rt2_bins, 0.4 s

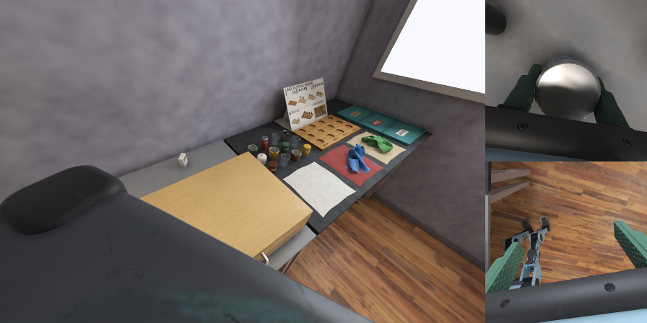R 409 -434 1237, 0 0 -100, 0 -100 0, 110. L -12 720 843, 7 29 -95, 98 -21 0, 58. Base. Head 26 43. Camera 87 36 1447, 66 32 -68, 43 -90 0

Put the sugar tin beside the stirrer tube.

0 128 128 128 128 128 128 0 128 128 127 128 128 128 85 128 128 128 128 128
